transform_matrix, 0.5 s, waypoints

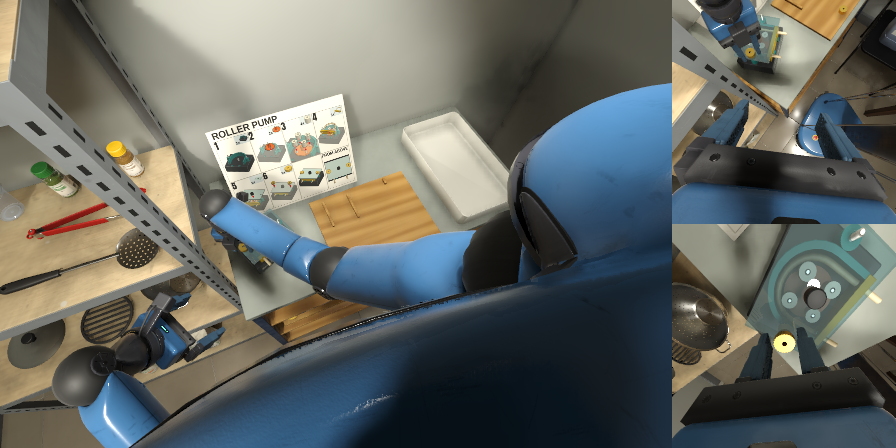R 531 32 97, 0 0 -100, -53 -85 0, 36. L 335 155 255, 32 -48 -82, -92 -36 -15, 94. Camera 87 -31 912, 41 -22 -88, -48 -88 0
right matrix: 0.850 -0.527 0.000 0.531 -0.527 -0.850 0.002 0.032 -0.001 -0.002 -1.000 0.097; gripper: 0.036
left matrix: 0.219 -0.922 0.319 0.335 -0.804 -0.356 -0.477 0.155 0.553 -0.152 -0.819 0.255; gripper: 0.094

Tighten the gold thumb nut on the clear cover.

right matrix: 0.998 -0.063 -0.003 0.531 -0.063 -0.998 0.001 0.032 -0.003 -0.001 -1.000 0.097; gripper: 0.017
left matrix: 0.219 -0.922 0.319 0.335 -0.804 -0.356 -0.476 0.155 0.553 -0.152 -0.819 0.255
